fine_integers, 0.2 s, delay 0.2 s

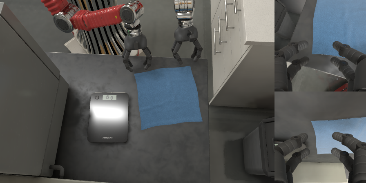R 599 -135 73, 45 -30 -84, 55 83 -1, 46, tips 18 -31 147, 18 31 147, -18 31 147, -18 -31 147. L 713 44 71, 51 -30 -81, -51 -86 0, 46, tips 18 31 147, 18 -31 147, -18 -31 147, -18 30 147. Camera 990 -412 1040, -29 19 -94, 65 76 -5
59908,-13538,7317,7433,24806,-2278,4619,1803,-3109,14673,1842,3110,14665,-1843,3078,14681,-1842,-3079,14680,71265,4410,7055,27411,-7465,8928,4617,1842,3107,14664,1842,-3111,14669,-1842,-3088,14688,-1842,3041,14667

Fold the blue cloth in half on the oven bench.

61504,-14575,4111,7539,24659,-2251,4618,1842,-3049,14683,1842,3166,14677,-1842,3114,14692,-1842,-3116,14691,73094,3302,3964,27412,-7464,8928,4602,1842,3064,14675,1842,-3144,14674,-1842,-3145,14674,-1842,3075,14673
